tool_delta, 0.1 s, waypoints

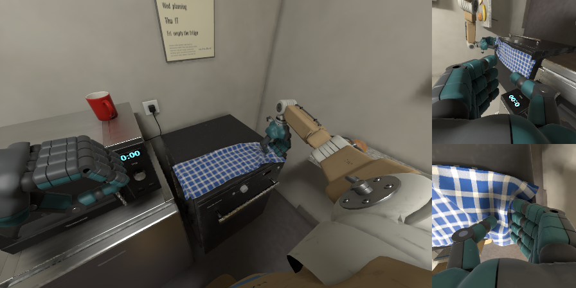R 326 575 653, -3 100 0, 97 3 24, 34, tips 0 -30 181, 43 29 183, 14 29 183, -14 29 183, -43 29 183. L -235 264 204, 69 52 51, -38 86 -35, 26, tips 0 27 180, 43 -24 183, 14 -24 183, -14 -24 183, -43 -24 183. Head -31 39. Camera 604, 0 63 77, 100 0 0

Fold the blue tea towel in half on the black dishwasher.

R500505503499501500522t500486499i500505500m500505500r500517499l500517499 L500500500500501500501t500500500m500499500r500500500 E504499
